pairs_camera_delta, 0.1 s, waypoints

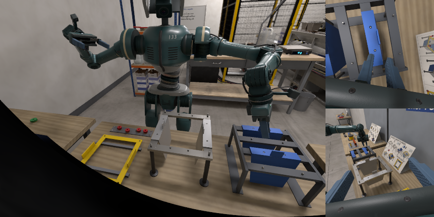R -303 -282 667, 78 48 -41, -58 30 -76, 110. L 372 86 534, 33 90 28, -59 43 -69, 24. Base. Camera 613, -4 -86 -52

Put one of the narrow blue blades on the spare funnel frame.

R: position x=+0 y=+0 z=+0 | L: position x=+12 y=+4 z=-6 rotation rx=-0.2 ry=-4.6 rz=-3.0 | base forward=+0 left=+0 turn_left=+0.0
